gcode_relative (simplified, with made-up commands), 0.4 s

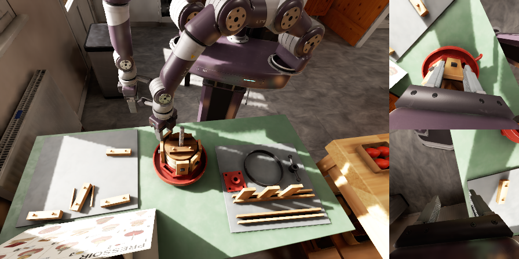R 202 -384 132, 0 0 -100, 95 32 0, 70. L 331 -201 142, 0 0 -100, -90 44 0, 45. Base. Camera 744 -41 760, -60 -6 -80, -22 97 9

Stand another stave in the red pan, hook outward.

T2 G91 G1 X0.1 Y0.0 Z-2.6 A0.3 B-0.1 C0.0 S60.1
